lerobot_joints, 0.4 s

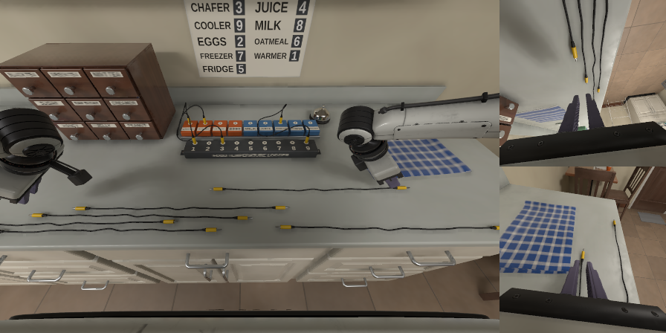R joints 104 43 -123 107 72 -105 -27, 436 -394 49, 1 -71 -71, -100 0 -1, 17. L joints 117 74 -129 120 58 -107 -47, 369 534 85, -1 71 -71, -100 -1 0, 17. Torso joints 400. Base. Head 0 50. Camera 147 0 450, 64 0 -77, 0 -100 0
{"right_j1.pos": 104.2, "right_j2.pos": 42.9, "right_j3.pos": -122.9, "right_j4.pos": 107.5, "right_j5.pos": 72.3, "right_j6.pos": -104.9, "right_j7.pos": -27.2, "right_grip.pos": 13, "left_j1.pos": 116.9, "left_j2.pos": 74.1, "left_j3.pos": -128.8, "left_j4.pos": 119.5, "left_j5.pos": 57.5, "left_j6.pos": -107.1, "left_j7.pos": -47.0, "left_grip.pos": 13, "t1.pos": 399.8, "forward.pos": 0.0, "left.pos": 0.0, "turn_left.pos": 0.0, "pan.pos": -0.1, "tilt.pos": 50.0}

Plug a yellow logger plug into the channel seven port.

{"right_j1.pos": 103.3, "right_j2.pos": 47.7, "right_j3.pos": -125.3, "right_j4.pos": 106.6, "right_j5.pos": 67.5, "right_j6.pos": -101.4, "right_j7.pos": -31.6, "right_grip.pos": 13, "left_j1.pos": 116.8, "left_j2.pos": 74.2, "left_j3.pos": -128.8, "left_j4.pos": 119.5, "left_j5.pos": 57.5, "left_j6.pos": -107.0, "left_j7.pos": -47.1, "left_grip.pos": 13, "t1.pos": 399.8, "forward.pos": -0.1, "left.pos": 0.0, "turn_left.pos": 0.0, "pan.pos": 0.0, "tilt.pos": 50.0}
